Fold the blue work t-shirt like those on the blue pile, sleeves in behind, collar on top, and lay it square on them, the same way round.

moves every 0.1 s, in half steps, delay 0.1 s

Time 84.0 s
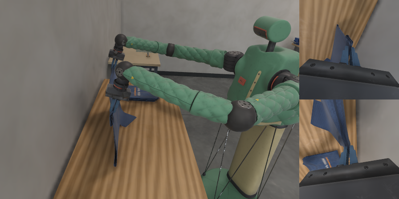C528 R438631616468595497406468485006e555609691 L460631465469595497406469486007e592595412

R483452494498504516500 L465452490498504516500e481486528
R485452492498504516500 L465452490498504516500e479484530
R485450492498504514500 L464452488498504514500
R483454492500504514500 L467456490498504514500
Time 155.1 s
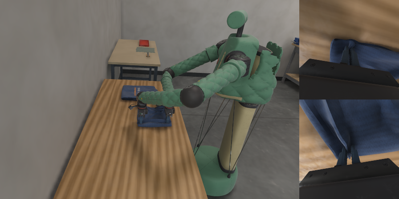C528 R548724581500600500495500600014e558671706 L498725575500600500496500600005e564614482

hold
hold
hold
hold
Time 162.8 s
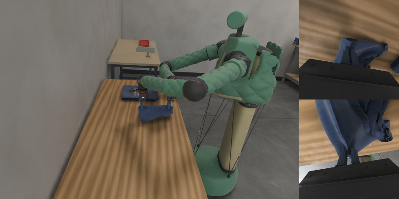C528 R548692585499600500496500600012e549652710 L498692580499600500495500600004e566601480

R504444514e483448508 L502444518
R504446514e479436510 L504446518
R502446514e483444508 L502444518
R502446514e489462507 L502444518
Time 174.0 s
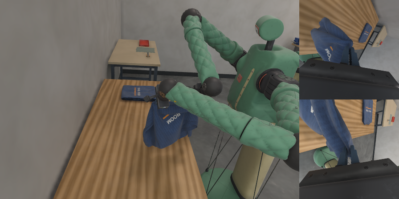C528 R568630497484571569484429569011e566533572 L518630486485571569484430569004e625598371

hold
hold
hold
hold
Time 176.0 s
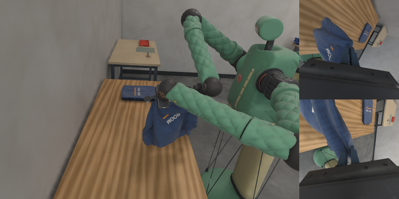C528 R568630497484571569484429569011e566533572 L518630486485571569484430569004e626598370

hold
hold
hold
hold
hold
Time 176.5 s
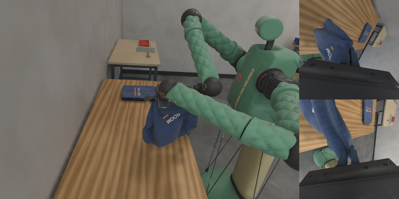C528 R568630497484571569484429569011e566533572 L518630486485571569484430569004e626598370

hold
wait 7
R496498498498502500500 L494498501498502500500
R487500495496504498500 L484500500496504500500
R477502490494506499500 L474502499494506499500
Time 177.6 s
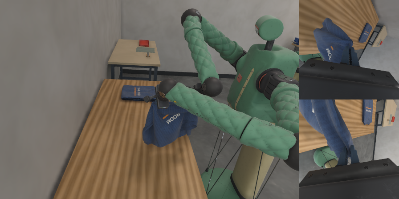C528 R567630496485571568485430570011e566534573 L517630485486572568485430570004e624598371

R470504485490508499500 L468502498490506499500
R461508478488510497500 L457504497488508499500
R453510475484510498500 L450508499484512498500e435492535
R447512478482512498500 L444514500482514498500e428488542
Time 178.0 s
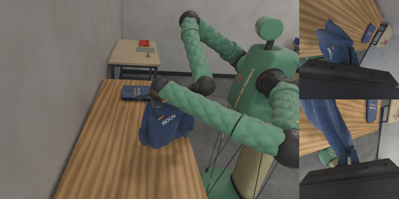C528 R559632492491577564488436576011e563538574 L509632484490576564488436576004e614597376

R444516482480514498500 L442516504480514498500
R445524490478514498500 L443522514478512498500
R450532499476512499500 L449530526476512499500
R461538514476510501500 L458538535476510501500
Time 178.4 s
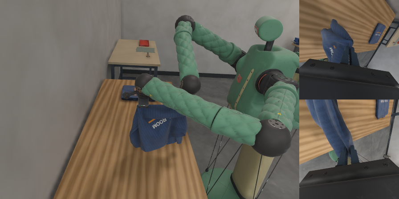C528 R546638489499586550496450586011e557545580 L495638487499586550497450586004e599594386

R469540528476510501500 L469540544476510501500e432494556
R478542537478508500500 L477542549476508501500
R482542542478506500500 L482540552478506502500
R489546543480504500500 L488546552482504502500
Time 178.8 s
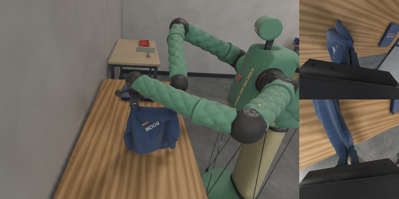C528 R540648495501593536501464593010e551550594 L489647496501594535502465594004e587592397

R489542545482504500500 L490542553484502502500e448504554
R493542547486502502500 L492540553484502502500
R494540551486502502500 L494540555484502502500
R496538551486502500500 L496540553486502502500
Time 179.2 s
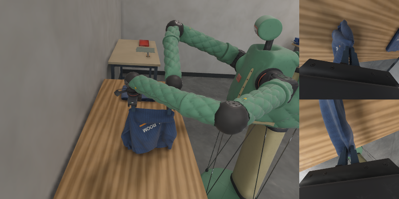C528 R538656504501597526503474597010e548555609 L486656506501597526504474597004e577592407

R498540553486502500500 L498538555486500502500
R498540555488500501500 L498538555488500499500e454512559
R498538555488500501500 L500538554488500499500e454512561
R502538554488500501500 L500538554488500501500e458510561
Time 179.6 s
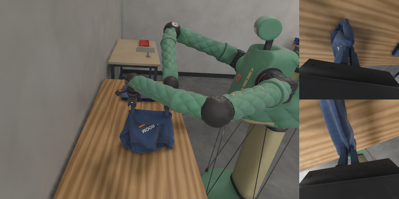C528 R536665515501599517504483599010e546559623 L485665517501599516505484599004e569593417

R504540556488500501500e495536563 L502540556488500501500
R502538556490500499500e497534561 L502536554490498501500
R502534556490498499500 L504536554490498501500
R504540556488498501500 L504540554490498501500
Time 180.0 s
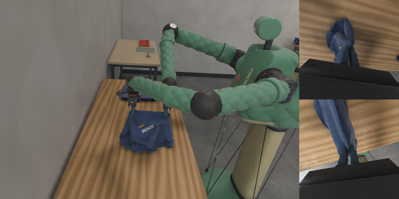C528 R536674526501600508504492600010e546564637 L485674529501600508504492600004e562594429

R504540556488500501500 L502538554488498501500
R502540556488500499500 L504538554488500501500
R502538556490498499500 L504538554490500501500
R504540556488498501500 L504540554490498501500
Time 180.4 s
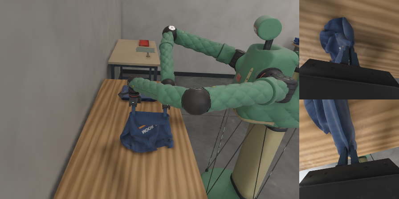C528 R536683538500600500503500600010e548571652 L485683540500600500503500600004e556597441

R504540554488500501500e511540561 L502540552488498501500e469522580
R502540552488500501500e513540561 L502540552486500502500e469520584
R502542552488500501495e515544565 L502540552486500502500e471526586
R501542550486500500500e517550565 L501540550488500501500e475532583
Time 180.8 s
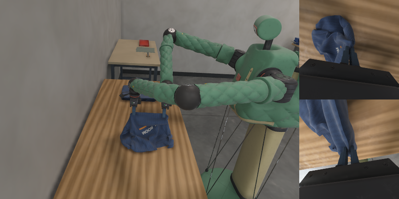C528 R536693549500600492502508600010e551578666 L485692551500600491503509600004e551600455

R499542550486500500500 L501542550488500501500e477534587
R499542550486500502500 L499542550486500502500
R501542548486500502500 L499542548486500502500
R501544546486500502500 L501542548486500502500
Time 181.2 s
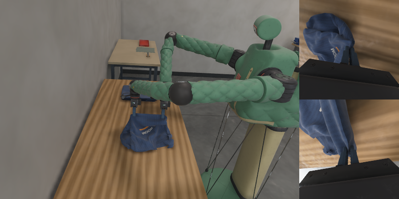C528 R536702561499598481502519598009e557586680 L485702562499598481502519598004e547604472

R499544546486500500500 L501542546486500502500
R499542544486500500500e528544551 L501540544486502500500e493538597
R498536540486500502500 L498536540488502501500e496536591
R500532536488500501500 L500532538490500501500e499540585
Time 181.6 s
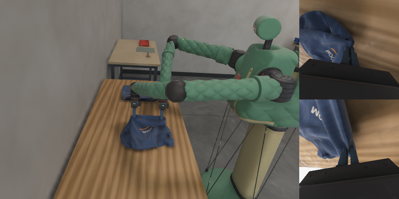C528 R535713572499595470502530595009e563594692 L484713573499596471503530596004e545610489

R502530532490502501500 L502530532490500501500e503540578
R501526526492502501500e524550536 L499524526492500501500
R502520522494500501500e528562535 L500518522494500501500
R502516516494500501500e521550524 L502514518494500501500
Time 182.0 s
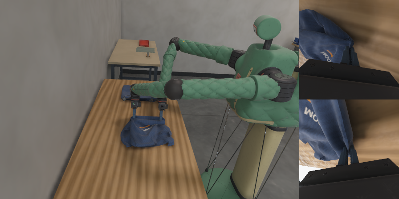C528 R535719578499593464503536593009e570603701 L484719580499594465503535594004e546615500

R501510512e511528513 L501510512
R503506506498500500500 L500504504
hold
hold
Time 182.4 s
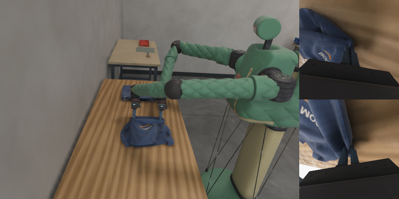C528 R535721580499592462503538592010e572606704 L484721582499593463503537593004e546616503

hold
hold
hold
L502496498
L501496494
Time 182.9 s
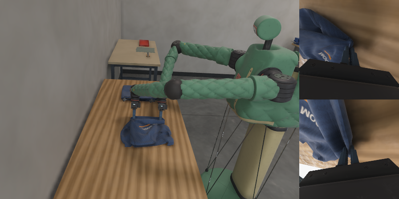C528 R535720580499592462503538592010e572606704 L484721582499593463503537593004e546616503

hold
hold
hold
L502496500498500500500
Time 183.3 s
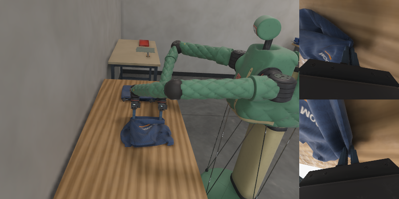C528 R535720580499592462503538592009e572606704 L484721581499593463503537593004e546616503

hold
L502498498
hold
hold
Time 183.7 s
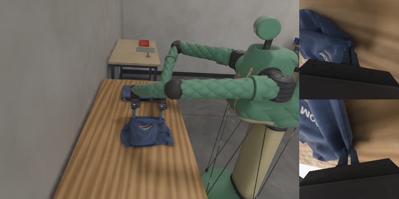C528 R535720580499592462503538592010e572606704 L484721581499593462503538593004e546616503

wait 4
R502496498500500500500
hold
hold
hold
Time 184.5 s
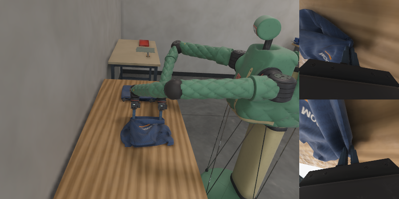C528 R535720580499592461503539592009e572606704 L484721581499593462503538593004e546616503

hold
R504502498504500500540 L502496498500500502540
R504502498506500499540 L502496498500502502540
R504500498504500502536 L504496498500502500540
L504496498500500500536
hold
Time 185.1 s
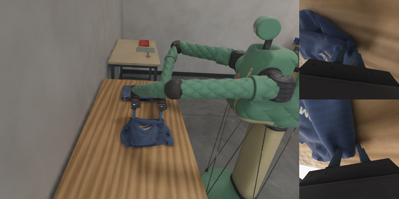C528 R535721580499593463503537593049e572606703 L484721581498593462503538593044e546616503

hold
R502496500 L502492502
R502492502 L501486506
R502488504502502500500 L502478514
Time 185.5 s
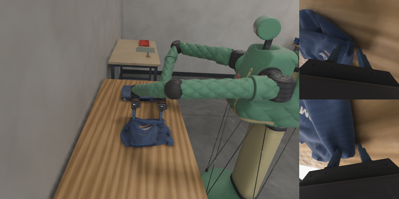C528 R535720580499593463503537593051e572605704 L484720582498593462503538593050e546615503

R503484506 L502472518502500500500
R501480508502502500500 L502464522504500500500
R501478510502502500500 L502456520504500500500
R501476512 L504450516506496499500e502488514
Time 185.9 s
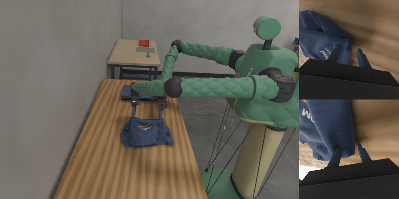C528 R535717582498593464504536593051e573603705 L483714586499593464503536593050e546613505

R503476512502500500500 L505448506508490501500
R503474512 L508444497508484501500
R503474510504498500500 L511448489510478501500
R503474510504494500500 L510448479510472501500
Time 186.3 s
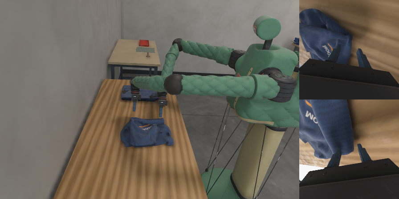C528 R535713585498594465504535594051e576601708 L484703587501595469495531595050e545607499

R503474510504492500500 L511452475510470501500
R503474512506492499500e498482498 L513456468508468501500e500488464
R503472510506490499500 L514460466508468501500
R505472508506488499500 L516462462508468503500
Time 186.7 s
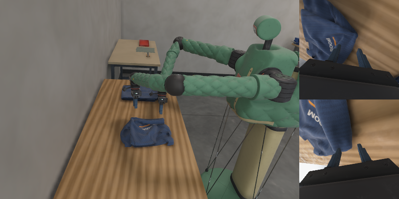C528 R535707588501595469499531595051e577596709 L486694581506597476473524593050e545602488

R503474510506486501500 L517466456508466503500
R503474510506484501500 L517472452506466503500
R503474510506482501500e495498492 L517478450506468501500e507500453
R503474508506480499500e493484493 L517484452506468501500
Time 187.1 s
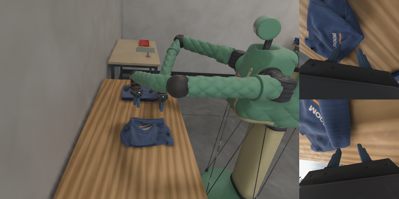C528 R535702590503596473488528595051e578593709 L489688573508598484451518585050e547599473

R501474510506478501500e491482487 L516486448504466504500
R499474510508476501500e491486489 L516492448504468504500
R499472510508474501500 L516494446504468502500
R499474508508474501500 L516496448502468502500
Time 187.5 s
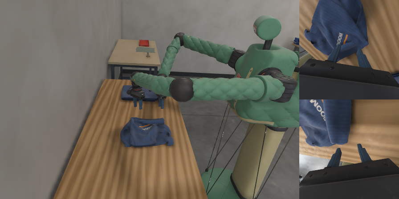C528 R535697592507598479470522593051e577589709 L493686561509599490429514569050e550598460

R495476511508472503500 L516500448502468504500
R493476511506470503500 L517504450502468504500
R491474511506468503500e491500489 L516506448502466502500e514508458
R491478511506468503500e488488485 L517506450502468502500e514506462
